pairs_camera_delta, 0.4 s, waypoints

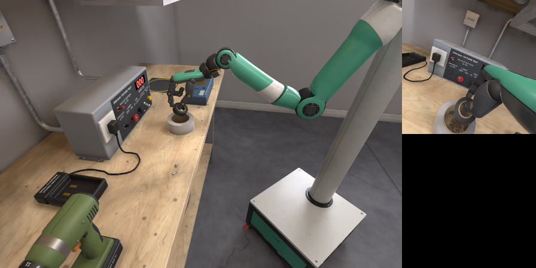R -103 -124 860, -32 83 45, -94 -35 -2, 1, tips 22 43 153, 24 73 155, 9 55 83. Camera 1428, -1 -80 -60

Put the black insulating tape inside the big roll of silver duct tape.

position x=+0 y=+28 z=+6 grip=-1 thumb thumb_x=+1 thumb_y=+3 thumb_z=-1 index index_x=+0 index_y=-5 index_z=-1 middle middle_x=+0 middle_y=+0 middle_z=+0
